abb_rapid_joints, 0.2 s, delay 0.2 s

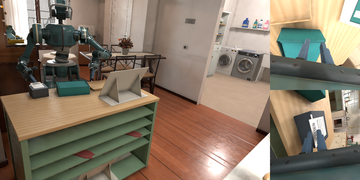R joints -20 21 12 115 65 -43 50, 437 -272 87, 81 43 -41, 41 9 91, 11. L joints 48 39 -49 97 59 -81 -52, 532 175 135, 29 -25 -92, 95 -3 31, 28. Torso joints 453. Base. Camera 2098 -286 663, -81 47 -36, 47 88 10
T_ROB_R: MoveAbsJ [-20.0,21.0,12.3,114.9,65.5,-42.8,50.1], vmax, fine, tool0;
T_ROB_R: g_MoveTo 11.2;
T_ROB_L: MoveAbsJ [47.6,39.3,-49.1,97.2,58.7,-80.5,-51.7], vmax, fine, tool0;
T_ROB_L: g_MoveTo 28.4;
Set_torso [452.8];
Set_base [0.0,0.0,0.0];

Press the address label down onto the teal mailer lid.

T_ROB_R: MoveAbsJ [-20.0,21.0,12.3,114.8,65.5,-42.8,50.1], vmax, fine, tool0;
T_ROB_R: g_MoveTo 0.3;
T_ROB_L: MoveAbsJ [47.7,39.3,-49.1,97.1,58.7,-80.5,-51.7], vmax, fine, tool0;
Set_base [0.1,0.0,0.0];
